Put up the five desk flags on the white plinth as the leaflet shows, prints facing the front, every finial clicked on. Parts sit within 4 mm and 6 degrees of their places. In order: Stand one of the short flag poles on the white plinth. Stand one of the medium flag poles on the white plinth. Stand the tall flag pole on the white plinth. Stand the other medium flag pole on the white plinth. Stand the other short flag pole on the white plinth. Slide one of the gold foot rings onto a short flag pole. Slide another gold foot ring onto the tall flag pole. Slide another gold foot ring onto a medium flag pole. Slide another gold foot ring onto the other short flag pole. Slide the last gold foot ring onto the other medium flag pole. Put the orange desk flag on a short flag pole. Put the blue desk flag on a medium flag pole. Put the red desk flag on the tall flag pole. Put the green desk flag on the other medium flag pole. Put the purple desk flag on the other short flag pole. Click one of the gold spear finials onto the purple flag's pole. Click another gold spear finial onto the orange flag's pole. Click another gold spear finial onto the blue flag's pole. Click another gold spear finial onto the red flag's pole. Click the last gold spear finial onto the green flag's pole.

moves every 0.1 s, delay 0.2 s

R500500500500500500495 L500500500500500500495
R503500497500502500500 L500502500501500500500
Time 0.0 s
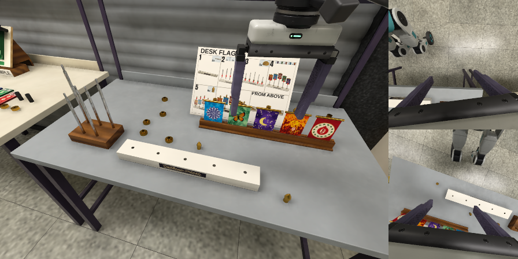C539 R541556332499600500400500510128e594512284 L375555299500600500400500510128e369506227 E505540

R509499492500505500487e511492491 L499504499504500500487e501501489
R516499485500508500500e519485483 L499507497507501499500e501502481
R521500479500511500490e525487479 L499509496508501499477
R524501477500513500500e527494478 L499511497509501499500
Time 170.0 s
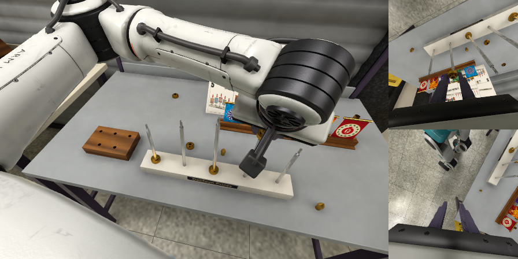C547 R608556244499600501492499600038e628523180 L544578321525582551411500545031e463524327 E525548

L500505500
L500503500
hold
hold
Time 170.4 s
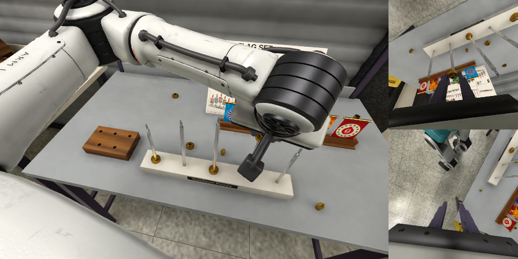C547 R608556244499600501492499600038e628523180 L544580321526582551411500545031e464525327 E525548

hold
L498500500
L498501501
hold
L499500501
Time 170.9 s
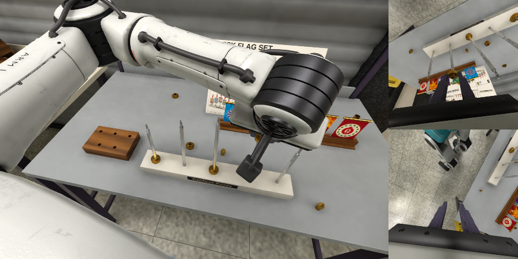C547 R608556244499600501492499600038e628523180 L543581321526582551411500546031e463525327 E525548

hold
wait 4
L500501500
hold
L500501499
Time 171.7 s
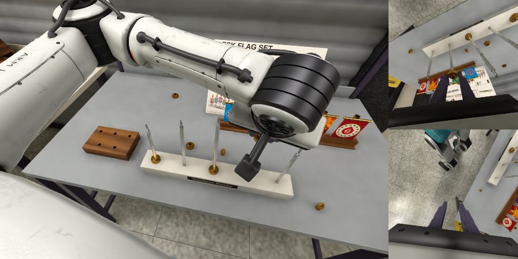C547 R608556244499600501492499600038e628523180 L543581321526582551411500545031e463526328 E525548

L500502499
hold
L500500500
hold
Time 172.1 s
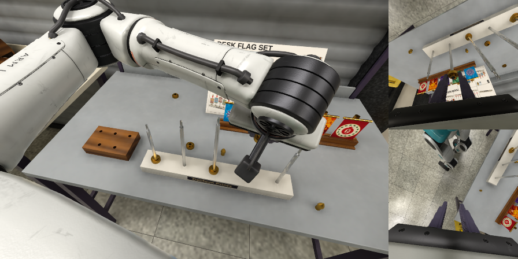C547 R608556244499600501492499600038e628523180 L543581321526582551411500545031e463526328 E525548

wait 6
L500501500
hold
L499502500
hold
L500502500
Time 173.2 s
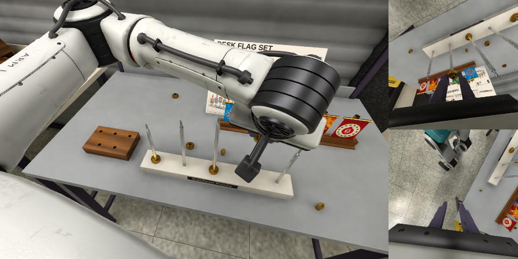C547 R608556244499600501492499600038e628523180 L543581321526582551411500545031e463526328 E525548

hold
L500501499
L499501500
L499502501
L500501502
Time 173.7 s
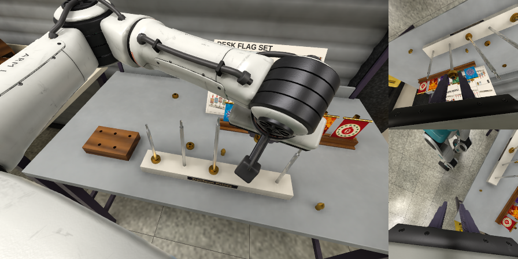C547 R608556244499600501492499600038e628523180 L543581321526582551411500545031e463526328 E525548

L502501501
L502501500
L501501498
L500501498
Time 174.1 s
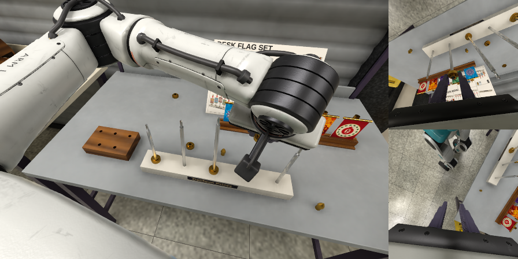C547 R608556244499600501492499600038e628523180 L543581321526582551411500545031e463526328 E525548

L499501499
L499501499
L498501500
hold
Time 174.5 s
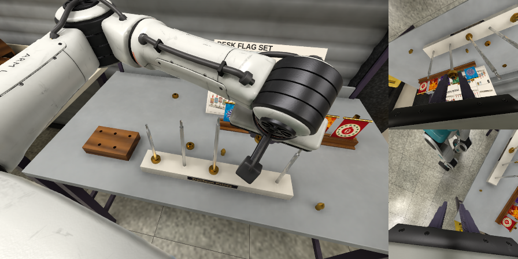C547 R608556244499600501492499600038e628523180 L543581320526582551411500546031e463526328 E525548

L498501501
hold
L500502502
L500501502
